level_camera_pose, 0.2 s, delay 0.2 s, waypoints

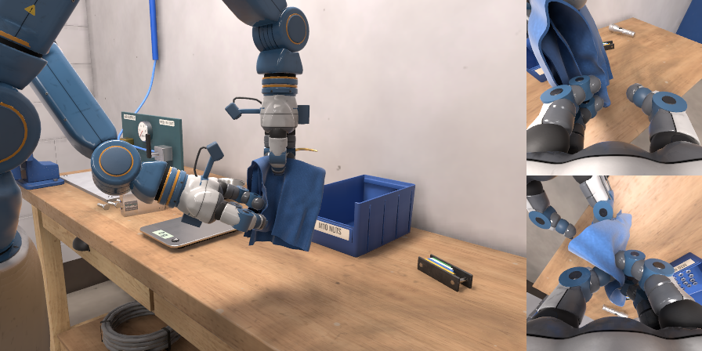R 26 149 720, -1 100 -9, 8 9 99, 0, tips 0 -7 111, 16 9 114, -17 9 114. L -20 217 661, 92 38 14, 15 0 -99, 29, tips 0 27 116, 15 -25 117, -15 -25 118. Camera 385, 0 23 97, 100 0 0
R506537430499600491508509599000t500500500i500500500m500500500 L495554415592538514515500401029t500500500i500500500m500500500

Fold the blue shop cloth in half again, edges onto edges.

R508537428497600491524509597000t500506496i499495497m501494496 L496554417590538521523500403025t500498499i500502499m500502499
